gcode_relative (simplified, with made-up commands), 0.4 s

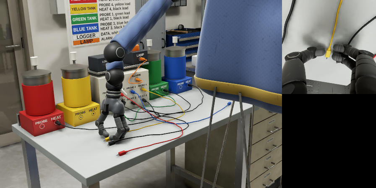R 655 10 7, 1 18 -98, -100 -7 -2, 18, tips 0 -21 159, 15 20 160, -15 19 159. Base. Camera -270 896 575, 62 -73 -28, -77 -64 -3

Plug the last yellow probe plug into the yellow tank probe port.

G91 G1 X0.0 Y0.0 Z0.0 A0.0 B0.0 C0.0 S4.9
M100 (thumb) 0.0 7.9 0.0
M100 (index) 0.0 -8.3 0.1
M100 (middle) 0.0 -9.4 0.5
